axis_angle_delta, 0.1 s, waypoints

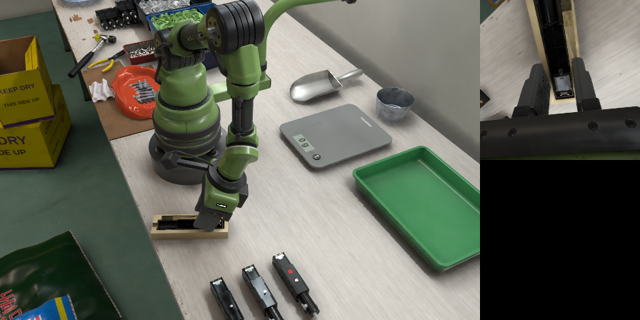R 210 -47 43, -16 -35 -92, -91 42 0, 29. Camera 755 -231 696, -67 32 -67, 43 90 -1

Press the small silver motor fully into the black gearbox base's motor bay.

position: 0.0 0.0 1.0; rotation: -0.30 0.82 0.48 0.1
